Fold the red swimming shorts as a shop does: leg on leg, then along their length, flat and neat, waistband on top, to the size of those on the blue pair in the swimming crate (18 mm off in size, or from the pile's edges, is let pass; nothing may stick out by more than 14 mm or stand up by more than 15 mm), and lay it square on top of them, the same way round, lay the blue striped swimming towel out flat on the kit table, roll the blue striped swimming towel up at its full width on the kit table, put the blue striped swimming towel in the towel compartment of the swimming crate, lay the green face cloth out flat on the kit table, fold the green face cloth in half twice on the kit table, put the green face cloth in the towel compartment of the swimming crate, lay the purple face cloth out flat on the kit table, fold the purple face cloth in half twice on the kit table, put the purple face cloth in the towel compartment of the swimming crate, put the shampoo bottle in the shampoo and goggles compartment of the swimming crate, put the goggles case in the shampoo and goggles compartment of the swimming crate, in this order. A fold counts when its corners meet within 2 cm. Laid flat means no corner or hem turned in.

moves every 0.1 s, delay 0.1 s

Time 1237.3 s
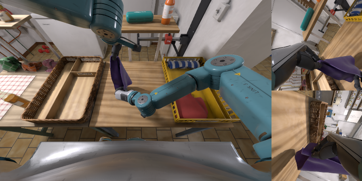C557 R482607324499558581400500499000t515541625i523550625m504552626e571552306 L474562341472596507492505400000t514461625i521449626m504450627e418493295 E500557

R502500497 L501500502500515498500
R502500498 L501500502500516498500
R502499498499500500500 L501499502500515498500e484503494
R501499498e499496502 L501499501499515498500
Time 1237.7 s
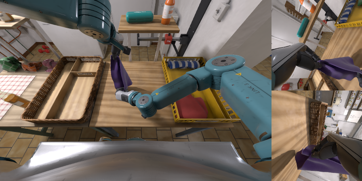C557 R483607323499559581400500499000t515541625i523550625m504552626e572551306 L475562342478597513467505406000t514461625i521449626m504450626e409495293 E500557

R501499498499500500500 L502500501499515499500
R501500498498500500500 L501500502499515499500
R502499498 L501500502499515500500
R502499499498500500500 L502500502499514500500
